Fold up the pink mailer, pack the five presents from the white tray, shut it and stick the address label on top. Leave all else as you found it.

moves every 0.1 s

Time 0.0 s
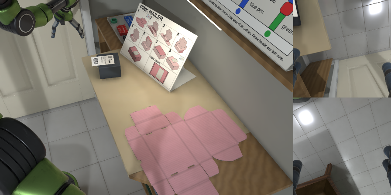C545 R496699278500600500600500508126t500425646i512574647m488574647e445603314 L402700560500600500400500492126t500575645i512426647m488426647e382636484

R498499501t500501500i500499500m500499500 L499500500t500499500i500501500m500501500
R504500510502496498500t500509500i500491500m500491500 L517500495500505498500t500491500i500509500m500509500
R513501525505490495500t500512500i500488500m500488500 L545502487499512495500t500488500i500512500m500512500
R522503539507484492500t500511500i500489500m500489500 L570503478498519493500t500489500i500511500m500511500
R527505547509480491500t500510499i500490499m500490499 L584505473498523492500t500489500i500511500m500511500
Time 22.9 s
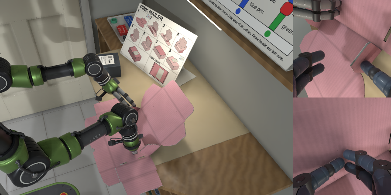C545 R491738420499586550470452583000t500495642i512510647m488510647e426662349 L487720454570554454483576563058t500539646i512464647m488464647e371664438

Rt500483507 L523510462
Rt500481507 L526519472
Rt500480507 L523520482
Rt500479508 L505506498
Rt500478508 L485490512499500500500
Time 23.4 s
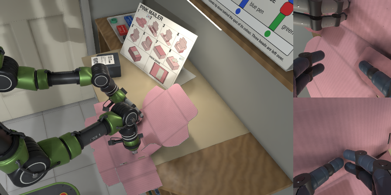C545 R491738421499586550471452582000t500494643i512510647m488510647e426662349 L495724444570554453483576562055t500536646i512464647m488464647e377664439

Rt500477508 L469482525498499502500t500500499
Rt500476508 L461484530497497505500
Rt500475507 L453491524493493511500t500501500
Rt500474507 L445496515489489516500
Rt500473507 L437499504486486520500
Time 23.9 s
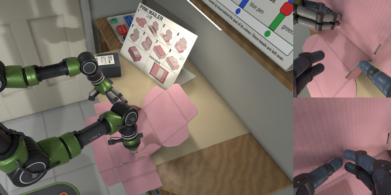C545 R491737421499586550470452582001t500492644i512510647m488510647e426662349 L477719453568558454469578554056t500537645i512464647m488464647e367664436

Rt500472507 L432500494485484520500t500501500
Rt500471507 L430503483487483515500
Rt500471507 L430506474490482509500
Rt500470507 L432509464493482503500
Rt500469507 L437512458495482498500
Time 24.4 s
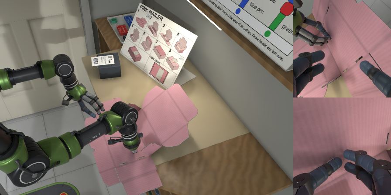C545 R491737421499586551470451582002t500491644i512510647m488510647e426662349 L450721444569561461447579532056t500537645i512464647m488464647e347661426

Rt500469507 L447522454496480495500
Rt500468507 L459532455496479494500
L476541461497479494500
Rt500468506 L494544468497481494500
Rt500468506 L520531480
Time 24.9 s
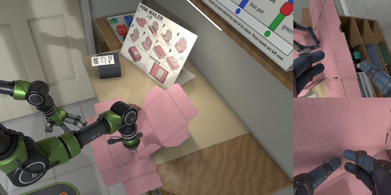C545 R491737421499586551470451582003t500490645i512510647m488510647e426662349 L438733429581555478447583515056t500537645i512464647m488464647e324653433

Rt500468506 L540512491
Rt500468506 L542486498
Rt500468506 L532467502
L528456506
Rt500467506 L533453512500499500500
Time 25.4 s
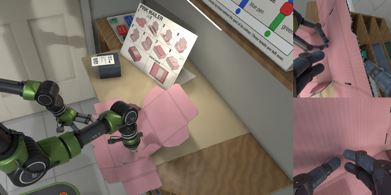C545 R491737422499586551470451582004t500489645i512510647m488510647e426662349 L451728429583554482448584511062t500543645i512464647m488464647e332657437

L545463517t500494500
L553477521t500492500
L551500519t500491500
Rt500467505 L542517516t500492500
L528519510t500492500
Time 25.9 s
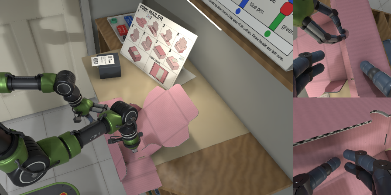C545 R491737422499586551470451582004t500489645i512510647m488510647e426662349 L466722435583554483447584511057t500538645i512464647m488464647e345661434

L516513505
hold
hold
Lt500501501
Lt500502501
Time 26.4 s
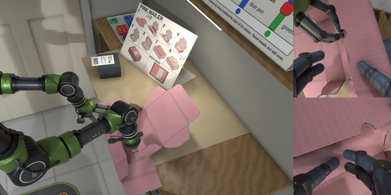C545 R491736422500586551470451582006t500487645i512510647m488510647e426662349 L468725436582554483447584511051t500532645i512464647m488464647e349662434

Rt500469506 Lt500503501
Lt500504501
Rt500470506 L503501500t500504501
L490494499t500505501
L474488501500502499500t500505501
Rt500470506 L458494510501506502500t500506501
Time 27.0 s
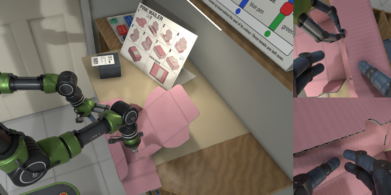C545 R491737422500586551470451582005t500489645i512510647m488510647e426662349 L466723436583554483448584511054t500535646i512464647m488464647e346661434

L451504523502510505500t500505500
L458513537503514507500
L471515545503516508500t500499499
L496508540503521508500
L519500529503526507500t500498500
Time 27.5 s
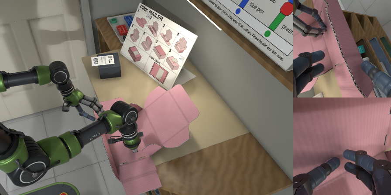C545 R491737422500586551470451582005t500489645i512510647m488510647e426662349 L451726448574560470444580523058t500539645i512464647m488464647e344660425

L535494511504533507500
L542492496505538507500t500499500
L539491479506541506500t500498500
L531492467506542505500
L518494458505540504500
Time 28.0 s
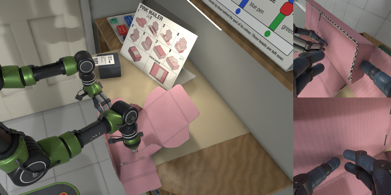C545 R491737422500586551470451582005t500489645i512510647m488510647e426662349 L464724447546569444457573553058t500539646i512464647m488464647e367664436

L505498454505538503500t500497500
L494502456504534502500
L488506461504531501500t500497500
L484509467503526501500
L485509476502520501500
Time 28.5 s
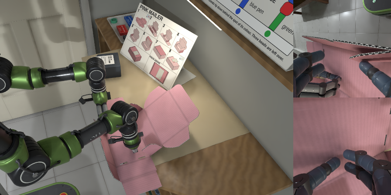C545 R491737422499586551470451582005t500489645i512510647m488510647e426662349 L462725430515573434485568572055t500536646i512464647m488464647e373664437

L498501495500502501500
L511492516497484500500
L516488534496469499500t500500499
L510490543495463498500
L490500536495462497500t500502500
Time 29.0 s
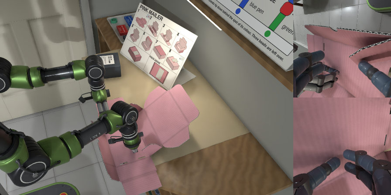C545 R491737422499586551470451582005t500489645i512510647m488510647e426662349 L464723436527572436473570566054t500535645i512464647m488464647e371664437

L471509525494462496500
L454517512494462496500
L450519502494462495500
L466512486495462495500
L488503473496465495500
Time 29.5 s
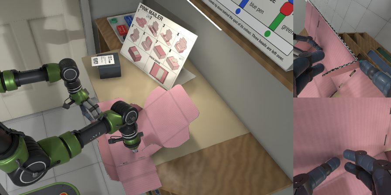C545 R491737422500586551470451582005t500488645i512510647m488510647e426662349 L450728441560565453449576540056t500537645i512464647m488464647e348662428

L509493476498473496500
L519489487499483498500
L523487498499490499500
L520488505
L502494518500505501500
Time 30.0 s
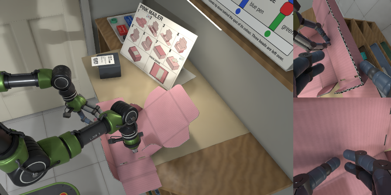C545 R491737422500586551470451582005t500489645i512510647m488510647e426662349 L456724436573562470443579524056t500537645i512464647m488464647e343661431

L482500533501515503500
L467506548501524502500
L462510556500528500500
L463517558498528498500
L468524555496526496500
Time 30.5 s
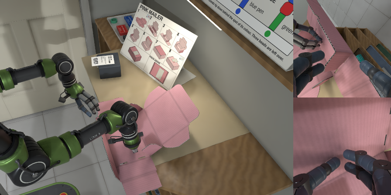C545 R491737422500586551470451582005t500489645i512510647m488510647e426662349 L445726453561562451452578539056t500537645i512464647m488464647e351662424

L478535544494521494500
L491541533493515493500
L513532526493505494500
L532513523494497495500
L533483516493492493500
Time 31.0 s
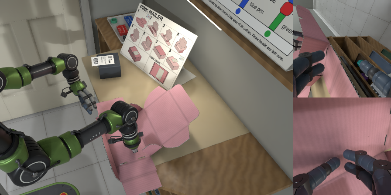C545 R491737422500586551470451582005t500489645i512510647m488510647e426662349 L443737467556551435466586539056t500537645i512464647m488464647e366664434

L524460508489492490500
L515449502482498485500
L515447500475506480500
L521454497470512475500
L527460493466514472500
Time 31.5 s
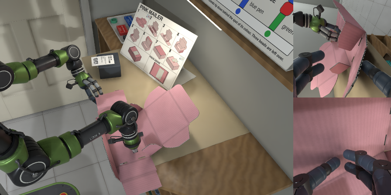C545 R491737422500586551470451582005t500488645i512510647m488510647e426662349 L452720468564521426485598515058t500538646i512464647m488464647e371664440

L534470482467514474500t500498500
L538477472470512478500
L537483463479510486500t500498500
Rt500470506 L529489465488507493500t500498500
L508497490498502499500
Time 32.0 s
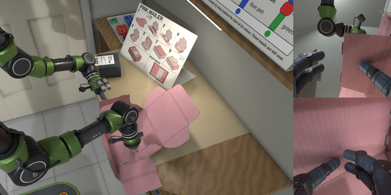C545 R491737422499586551470452582005t500489645i512510647m488510647e426662349 L465710458551476417512597480056t500537645i512464647m488464647e384661454

L486504519505497504500
L471510538514493508500
L465514540518491514500t500501500
L468516528511486523500
L473516516499480531500
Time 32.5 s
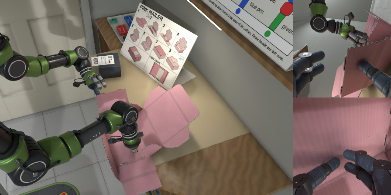C545 R491737422500586551470451582005t500489645i512510647m488510647e426662349 L456713468559495420501600494055t500536645i512464647m488464647e378663450

L477516507489474536500t500501500
L479516503484471537500
L479516502483470538500
L480516503483470538500
L481515503482471538500
